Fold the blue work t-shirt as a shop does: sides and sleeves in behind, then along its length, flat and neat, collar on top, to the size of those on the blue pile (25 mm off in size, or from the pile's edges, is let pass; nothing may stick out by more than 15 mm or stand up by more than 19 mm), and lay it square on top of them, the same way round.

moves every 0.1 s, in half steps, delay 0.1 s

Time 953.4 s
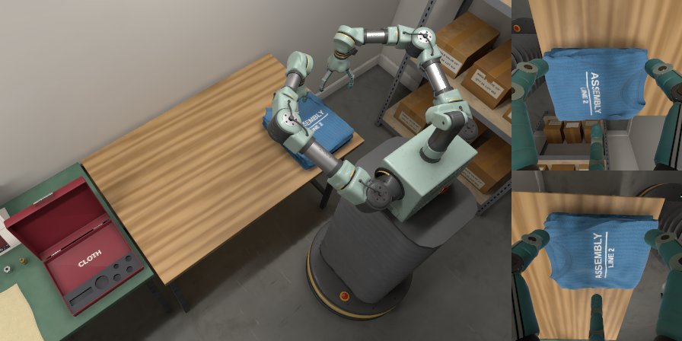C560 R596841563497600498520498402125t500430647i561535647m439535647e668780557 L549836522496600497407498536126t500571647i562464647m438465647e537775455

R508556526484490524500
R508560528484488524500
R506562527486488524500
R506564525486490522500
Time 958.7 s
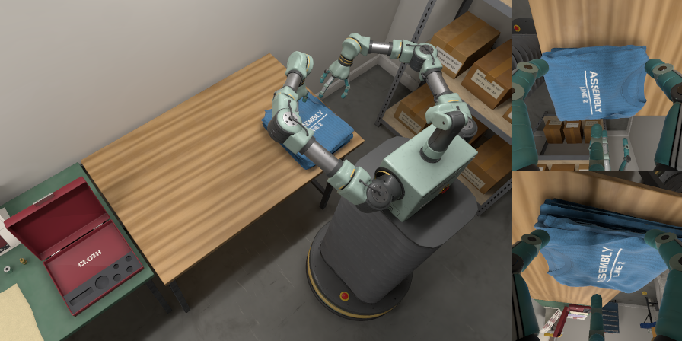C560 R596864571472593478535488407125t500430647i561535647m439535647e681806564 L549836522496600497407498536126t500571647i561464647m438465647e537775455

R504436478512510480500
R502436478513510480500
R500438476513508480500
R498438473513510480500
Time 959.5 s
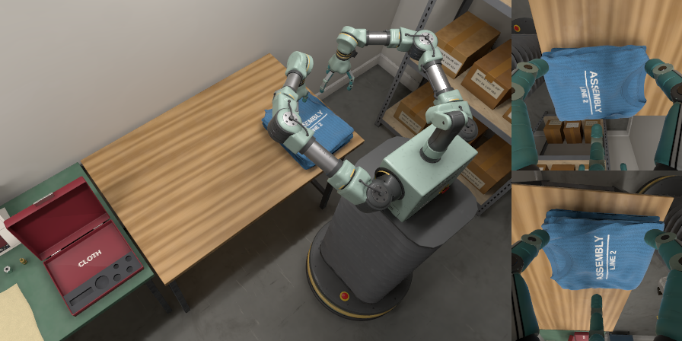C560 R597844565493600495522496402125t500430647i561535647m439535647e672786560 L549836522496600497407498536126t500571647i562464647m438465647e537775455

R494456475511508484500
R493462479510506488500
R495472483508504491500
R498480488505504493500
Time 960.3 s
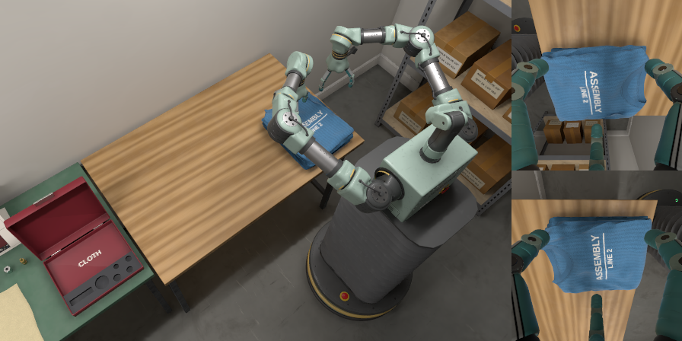C560 R595836560504600503516502401125t500430647i561535647m439535647e664775554 L549836522496600497407498536126t500571647i561464647m438465647e537775455

hold
R502496498
hold
L500500498
R502498498 L499502496502500498500
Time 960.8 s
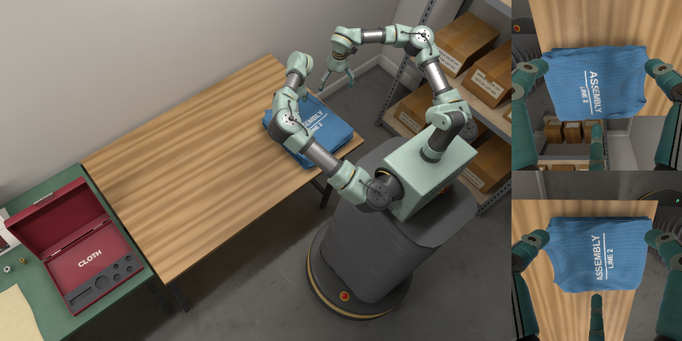C560 R595836560504600504516503401125t500430647i561535647m439535647e664775554 L549836522496600497407498536126t500571647i561464647m438465647e537775455

L495510495505500495500
L491516492508502491500
L487524492510504489500
L483530491513506486500
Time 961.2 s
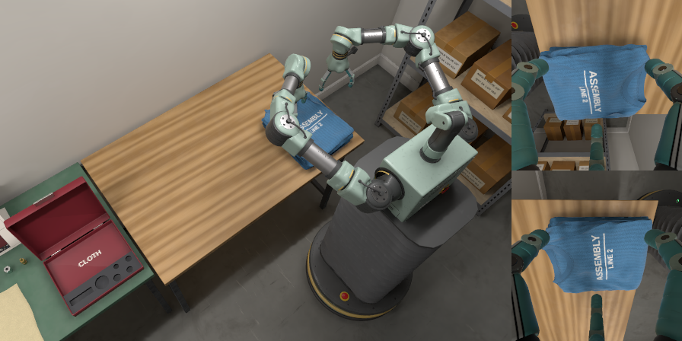C560 R595836560504600504516503401125t500430647i561535647m439535647e664775554 L548838522499600499407499536126t500571647i561464647m438465647e535777453

L479538490515506484500
L475546490515508480500
L475552490518508479500
L475558490520510477500
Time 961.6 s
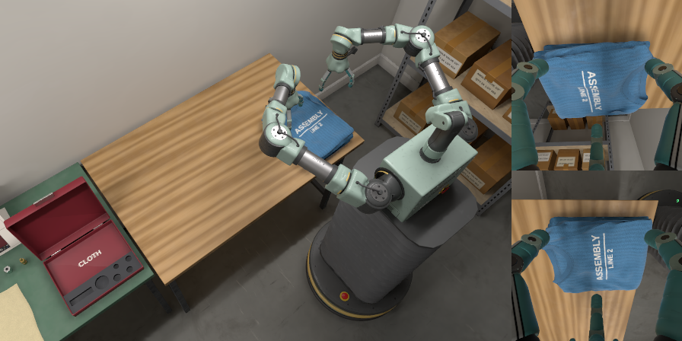C560 R595836560504600504516503401125t500430647i561535647m439535647e664775554 L544845521509599507409505540126t500571647i562464647m438465647e530784447

L477560490520508477500
L477562492520508479500
L479564492519508481500
L483564495519508481500
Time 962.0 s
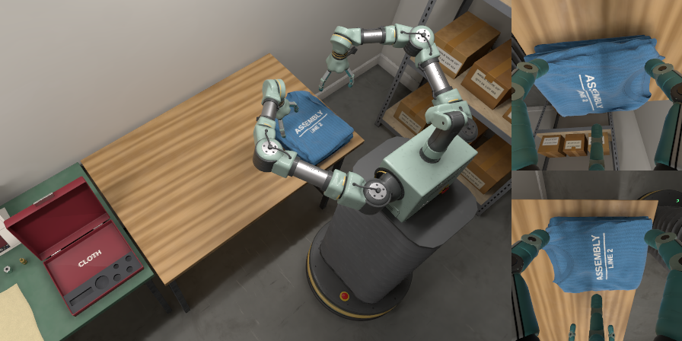C560 R595836560504600504516503401125t500430647i561535647m439535647e664775554 L541855520522596517412512545126t500571647i562464647m438465647e524796440

L485564495519506481500
L488564498519506483500
L490564500519506483500
L492566501517506485500
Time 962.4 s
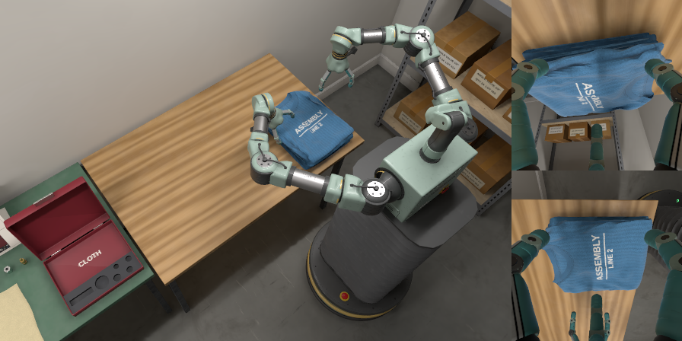C560 R595836560504600504516503401125t500430647i561535647m439535647e664775554 L538864520531591525415515550126t500571647i562464647m438465647e522807434

L493564503517504485500
L497564504514504486500
L499560504514504488500
L501558504512504490500
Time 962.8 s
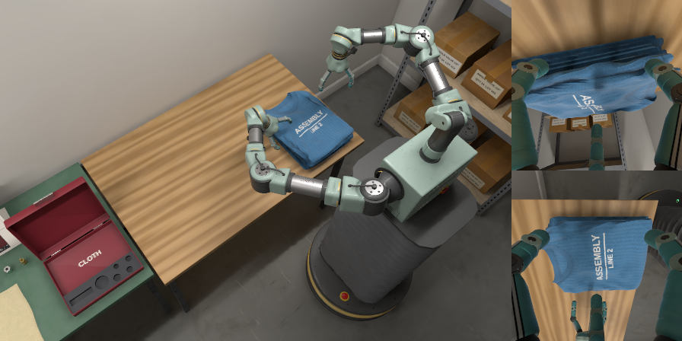C560 R595836560504600504516503401125t500430647i561535647m439535647e664775554 L537877521541585533418518555126t500571647i562464647m438465647e522817431

L503550505512504492500
L505544505509502493500
L505534505507502495500
L506526503505500495500
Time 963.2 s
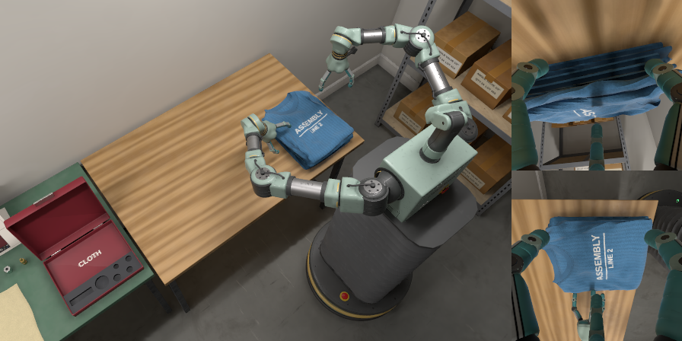C560 R595836560504600504516503401125t500430647i561535647m439535647e664775554 L537886522546580538420519558126t500571647i562464647m438465647e523825431

L504518503
L504512501502500498500
L504504501
L504500503
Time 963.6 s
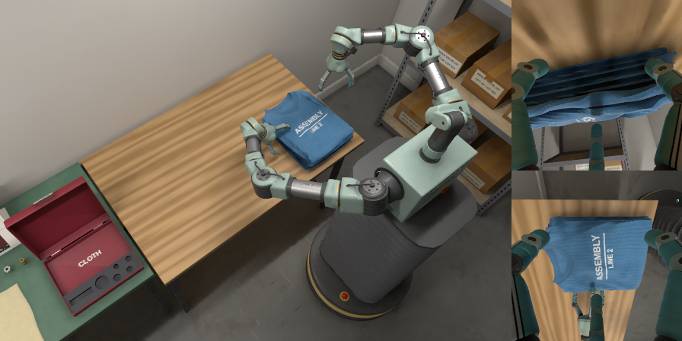C560 R595836560504600504516503401125t500430647i561535647m439535647e664775554 L537889522548579539421519558126t500571647i562464647m438465647e524828431

L505496505
L507496507
L509496510
L508496512
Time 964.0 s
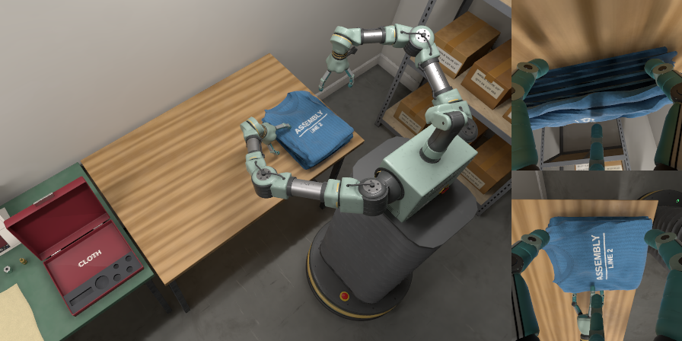C560 R595836560504600504516503401125t500430647i561535647m439535647e664775554 L538889523548579539421519558126t500571647i562464647m438465647e524828432

L510496514
L510496514
L510498514
L510498514
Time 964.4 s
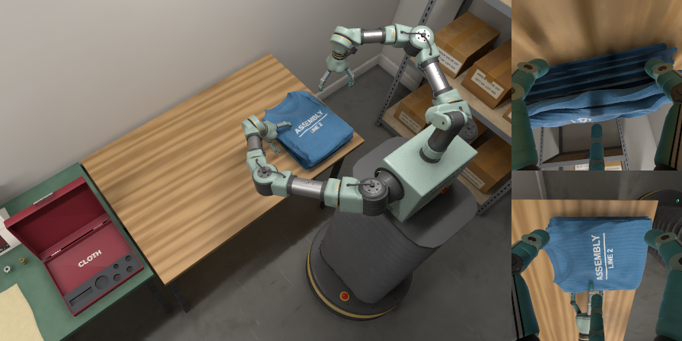C560 R595836560504600504516503401125t500430647i561535647m439535647e664775554 L539889526548579539421519558126t500571647i562464647m438465647e525828434

L510498512
L508496512
L507496507
L505496505
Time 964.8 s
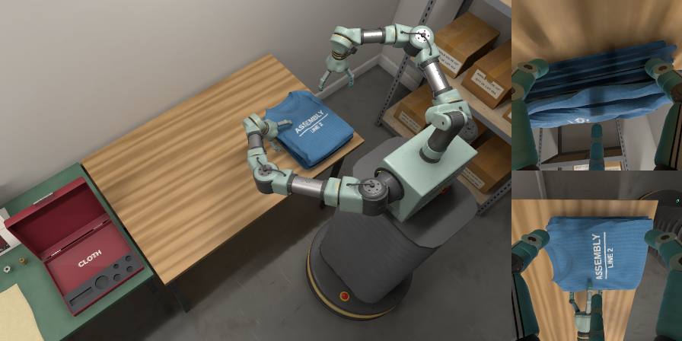C560 R595836560504600504516503401125t500430647i561535647m439535647e664775554 L539889528548579539421519558126t500571647i562464647m438465647e526829436

Lt500499500
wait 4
L506496499
hold
hold
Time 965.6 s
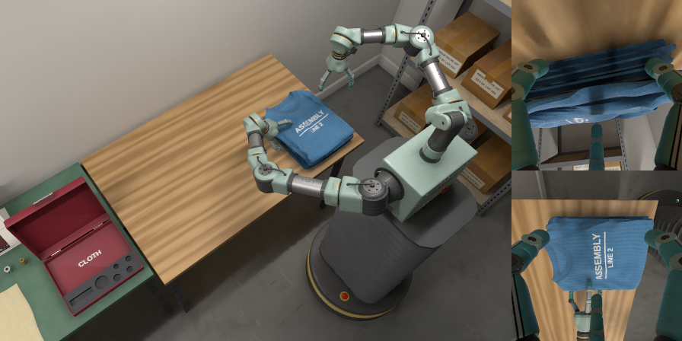C560 R595836560504600504516503401125t500430647i561535647m439535647e664775554 L540889528548579539421519558126t500571647i562464647m438465647e526829437

hold
Lt500498500
L503496496
L499496494
L492494488
L485492483
L481486479t500501500
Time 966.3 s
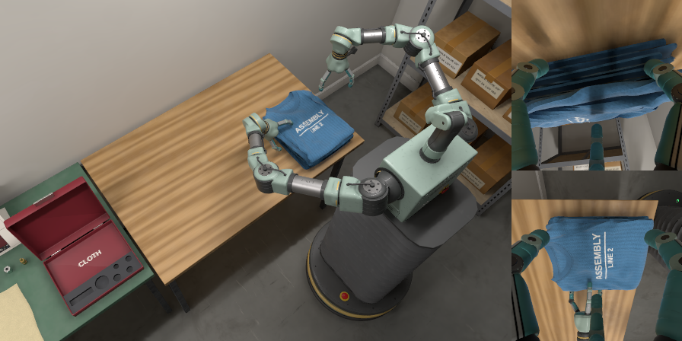C560 R595836560504600504516503401125t500430647i561535647m439535647e664775554 L540889528548579539421519558125t500570646i562464647m438465647e526828437

L483480479
L491470480498500502500
L499460484495498505500
L505448483490496509500
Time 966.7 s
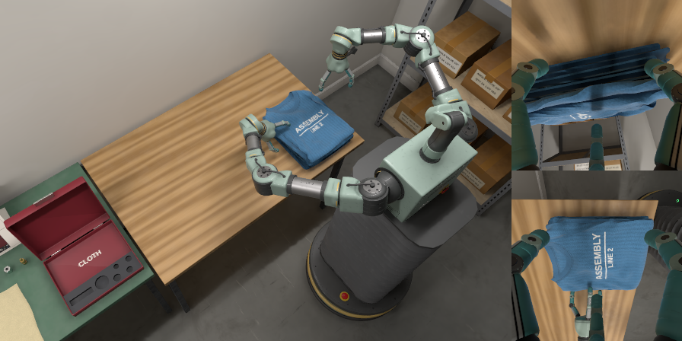C560 R595836560504600504516503401125t500430647i561535647m439535647e664775554 L536887525548579539421519558126t500571646i562464647m438465647e524827434

L511438484488496512500
L515430484483496515500
L515426484483494517500
L514428486481494517500
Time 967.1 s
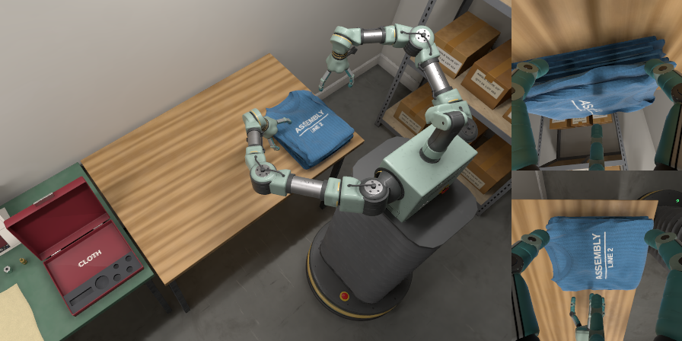C560 R595836560504600504516503401125t500430647i561535647m439535647e664775554 L537878522542584535419518555126t500571646i562464647m438465647e522819432

L514430488483494517500
L515434492481494517500
L517434495483494517500
L519436497483494517500
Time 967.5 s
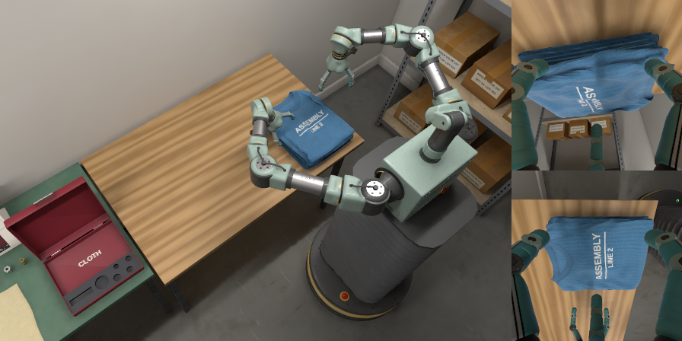C560 R595836560504600504516503401125t500430647i561535647m439535647e664775554 L539867520532591527415515550126t500571646i562464647m438465647e522809433

L519434497483494517500
L522436500481494517500
L524434502481492519500
L526436504481492519500
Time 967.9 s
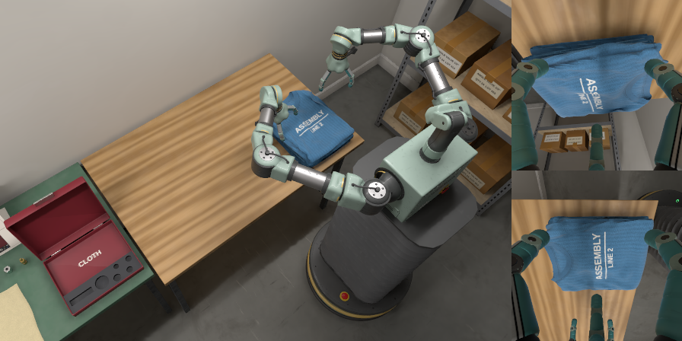C560 R595836560504600504516503401125t500430647i561535647m439535647e664775554 L541857519522596519412512546126t500571646i562464647m438465647e523799437

L525436506482492521500
L527438507482492521500
L527440509482492521500
L525444508483494519500
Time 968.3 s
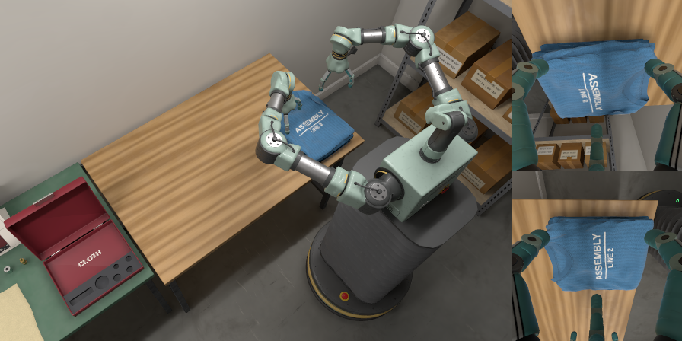C560 R595836560504600504516503401125t500430647i561535647m439535647e664775554 L544847520511599509409506541126t500571646i562464647m438465647e528788445

L523452508485494518500
L519460507487496514500
L515468505490496512500
L512476504492496509500
